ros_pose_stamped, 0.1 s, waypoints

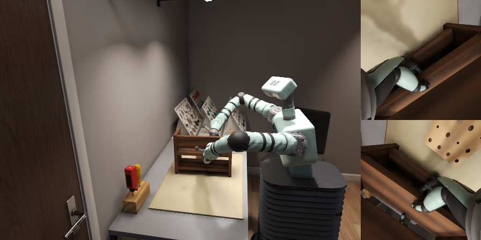R 535 -82 143, 24 97 0, 0 0 -100, 17, tips 13 24 104, 18 54 106, 4 54 105. L 532 21 143, 28 -96 0, 0 0 100, 17, tips 13 -24 104, 17 -54 106, 4 -54 105. Base. Camera 362 1444 821, 20 -93 -31, -98 -20 -4
right_pose: {position: {x: 0.5345, y: -0.0824, z: 0.1434}, orientation: {x: -0.703, y: 0.086, z: -0.086, w: 0.701}}
right_gripper: {position: 0.0171}
right_thumb: {thumb_x: 0.0126, thumb_y: 0.0242, thumb_z: 0.1043}
right_index: {index_x: 0.0177, index_y: 0.0539, index_z: 0.1056}
right_middle: {middle_x: 0.0035, middle_y: 0.0539, middle_z: 0.1055}
left_pose: {position: {x: 0.5319, y: 0.0209, z: 0.1431}, orientation: {x: 0.700, y: 0.101, z: 0.099, w: 0.700}}
left_gripper: {position: 0.0173}
left_thumb: {thumb_x: 0.0126, thumb_y: -0.0240, thumb_z: 0.1044}
left_index: {index_x: 0.0173, index_y: -0.0536, index_z: 0.1058}
left_middle: {middle_x: 0.0038, middle_y: -0.0540, middle_z: 0.1054}
base: {forward: 0.0000, left: 0.0000, turn_left: 0.000}

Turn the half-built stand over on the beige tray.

right_pose: {position: {x: 0.5343, y: -0.0822, z: 0.1441}, orientation: {x: -0.703, y: 0.086, z: -0.086, w: 0.701}}
right_gripper: {position: 0.0133}
right_thumb: {thumb_x: 0.0126, thumb_y: 0.0281, thumb_z: 0.1044}
right_middle: {middle_x: 0.0035, middle_y: 0.0553, middle_z: 0.1053}
left_pose: {position: {x: 0.5316, y: 0.0210, z: 0.1436}, orientation: {x: 0.700, y: 0.098, z: 0.096, w: 0.701}}
left_gripper: {position: 0.0122}
left_thumb: {thumb_x: 0.0125, thumb_y: -0.0279, thumb_z: 0.1044}
left_index: {index_x: 0.0173, index_y: -0.0538, index_z: 0.1056}
left_middle: {middle_x: 0.0038, middle_y: -0.0521, middle_z: 0.1054}
base: {forward: -0.0001, left: -0.0004, turn_left: 0.000}
